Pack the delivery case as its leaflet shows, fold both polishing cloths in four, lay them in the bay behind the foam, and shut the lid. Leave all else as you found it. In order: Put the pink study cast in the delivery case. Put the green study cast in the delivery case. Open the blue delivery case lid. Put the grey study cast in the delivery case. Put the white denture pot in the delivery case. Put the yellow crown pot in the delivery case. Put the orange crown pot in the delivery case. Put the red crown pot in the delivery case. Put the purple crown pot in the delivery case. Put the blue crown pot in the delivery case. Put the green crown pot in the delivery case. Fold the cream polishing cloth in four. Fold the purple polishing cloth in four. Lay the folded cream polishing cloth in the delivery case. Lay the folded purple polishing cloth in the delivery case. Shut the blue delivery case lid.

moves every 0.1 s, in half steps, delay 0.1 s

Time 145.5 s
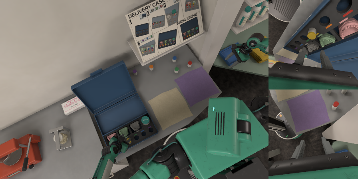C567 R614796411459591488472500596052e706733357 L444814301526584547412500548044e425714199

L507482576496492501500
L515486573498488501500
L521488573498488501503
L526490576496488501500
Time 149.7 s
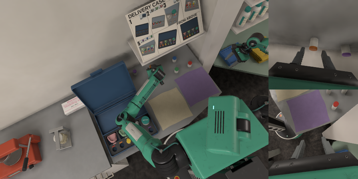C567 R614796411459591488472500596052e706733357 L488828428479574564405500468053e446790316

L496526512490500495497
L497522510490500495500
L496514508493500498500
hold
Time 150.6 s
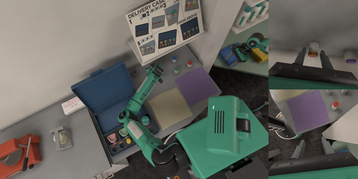C567 R614796411459591488472500596052e706733357 L487834431481580557405500468044e450790319

L499498496500500500496
hold
L501498497500500500496
hold
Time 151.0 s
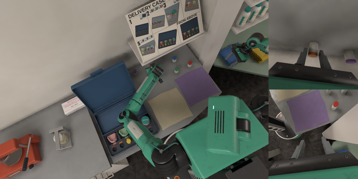C567 R614796411459591488472500596052e706733357 L486834431481580557405500468036e449790319

L499498498502500499496
hold
L499498496500500500496
hold
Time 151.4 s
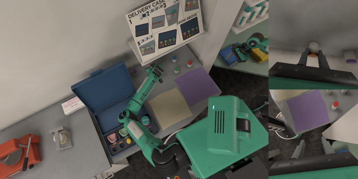C567 R614796411459591488472500596052e706733357 L487834431481580557405500468029e450790319

L499498498500500500496
L499498498500500500505
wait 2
L502478493509500501500
L504456486517500505500
L507444470517500507500e474496481
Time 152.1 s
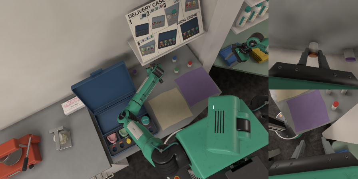C567 R614796411459591488472500596052e706733357 L487831430480577561405500468029e449790318

L514440455517500505500e471496478
L518444441511500502500e473500471
L517454428507502502500e474502469
L512464424496510501500
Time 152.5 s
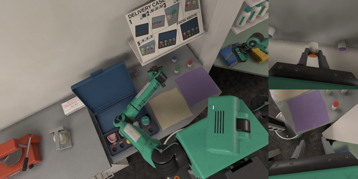C567 R614796411459591488472500596052e706733357 L491817418478569569405500469029e441790311

L500476422487518500500
L485480420483522500500
L474482418482522498500
L465482417482522498500e441462440
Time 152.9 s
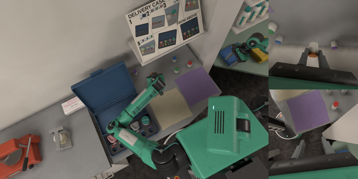C567 R614796411459591488472500596052e706733357 L489812400488576564401498484029e430786300

L460486416482522498500e441456434
L454488416482522498500
L450490416483522500500
L449492414483524500500
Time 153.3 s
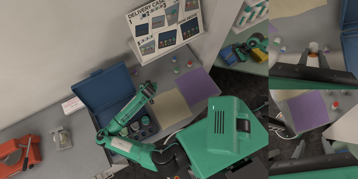C567 R614796411459591488472500596052e706733357 L480810384498583556400498499029e420779288

L449494414482522498500
L452496415484520497500
L456498416489518498500
L458500415496512499500
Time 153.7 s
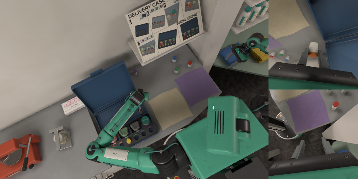C567 R614796411459591488472500596052e706733357 L469809363508589545401500517029e410767264

L454500416502506499500
L452500417504504499500
L452500417504504499500
L452500417504506499500
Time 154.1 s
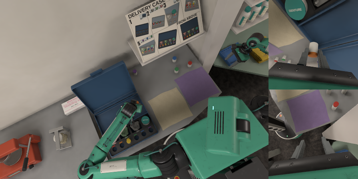C567 R614796411459591488472500596052e706733357 L460809348510588546402500521029e408758245

L450500418504506499500
L448502418506504498500
L450502418506504498500
L454502416504504499500
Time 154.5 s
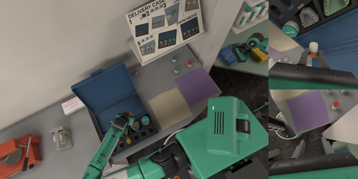C567 R614796411459591488472500596052e706733357 L447810327513586549403500525029e413734215

L455504418504504499500e540420433
L458504421504506499500
L461504425504506499500
L466506425504504499500
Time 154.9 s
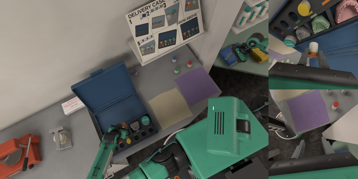C567 R614796411459591488472500596052e706733357 L439810312515584551404500528029e420720204

L471506428504504499500
L480506431504504499500
L488510434506504498500
L494530439506504500500
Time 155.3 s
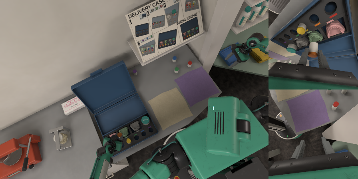C567 R614796411459591488472500596052e706733357 L433813294518582554405501531029e431708194

L498548446506502500500
L501548460504502499500
L501538472502502499500
L501522485
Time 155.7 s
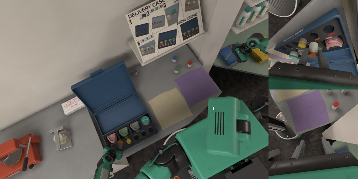C567 R614796411459591488472500596052e706733357 L432822286519580557405500532029e433712190

hold
hold
hold
hold
hold
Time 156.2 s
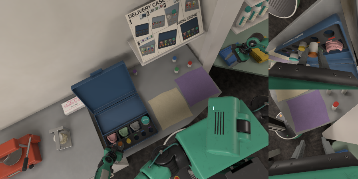C567 R614796411459591488472500596052e706733357 L433824285519580557405500532029e433713190

L502498499
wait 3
L503502497
L502506495
L502508495
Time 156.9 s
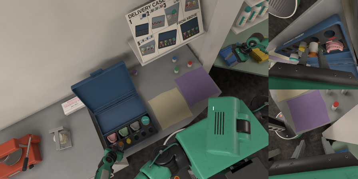C567 R614796411459591488472500596052e706733357 L433824285519580557405500532029e433713190

L501508496
L501510496
L501510496
L501510497
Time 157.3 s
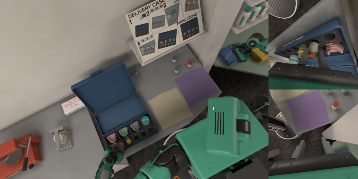C567 R614796411459591488472500596052e706733357 L433827284519580557405500532029e432715190

L501510497
L501510497
L501510497
L502510499
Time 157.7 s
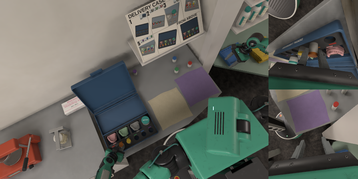C567 R614796411459591488472500596052e706733357 L433829284519580557405500532029e431716191

L500508500
L499508498
L501510497
L501508497502500499500
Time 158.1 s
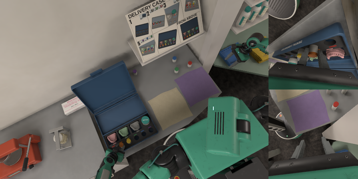C567 R614796411459591488472500596052e706733357 L433831284519580557405500532029e430717192

L502504499
L501498497
L501498497498500501500
hold
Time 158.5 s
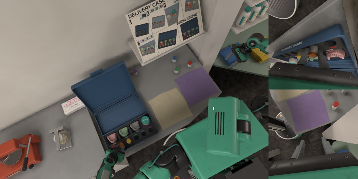C567 R614796411459591488472500596052e706733357 L433832284519580557405500532029e430718191

hold
hold
hold
L500498500500500500515
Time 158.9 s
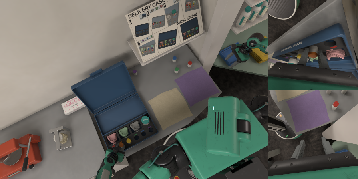C567 R614796411459591488472500596052e706733357 L433832284519580557405500532029e430718192

L500498500500500500506
hold
L501500497502500499496
hold
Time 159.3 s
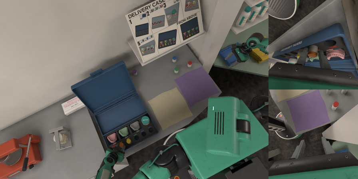C567 R614796411459591488472500596052e706733357 L433832284520580557405500532036e430718191

L501498497500500500500
L501498497500500500495
L500498500500500500500
hold
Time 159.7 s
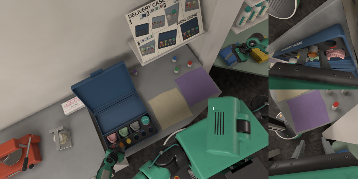C567 R614796411459591488472500596052e706733357 L433831284520580557405500532035e430718191

hold
L501500497
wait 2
L498476494
L498450494500500500504
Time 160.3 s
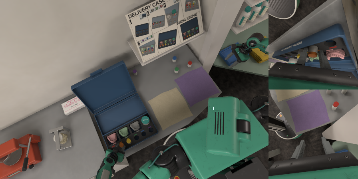C567 R614796411460591488472500596052e706733357 L433831284520580557405500532035e430718191

L498438507496500501500
L499436528494500502505
L499442558492500503500
L499452577492500503500
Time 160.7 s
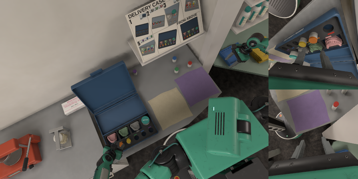C567 R614796411459591488472500596052e706733357 L432818288519582554405500532044e433710190

L502470580494500502500
L507482576494498502500
L515488573494498502500
L519490574494498502506
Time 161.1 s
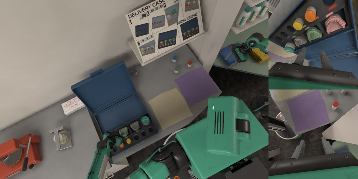C567 R613796411460591488472500596052e706733357 L433812306517585550405500532044e425711200

L527490577494498502500
L534492581494498502497
L539492582494498502500
L543492580496498501500
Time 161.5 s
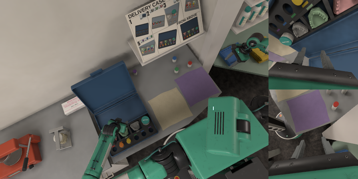C567 R614796411460591488472500596052e706733357 L440810324515588546405501531047e415727211

L549494580496498501500
L553496579495498504500
L554496577495498504500e486588606
L556496576494498502505e492576613
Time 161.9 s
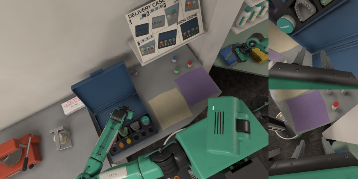C567 R614796411460591488472500596052e706733357 L452809344513590542404500529047e409754236

L559496573494500502500
L560498568494500502500
L560498562494498502500
L558498558496498501500
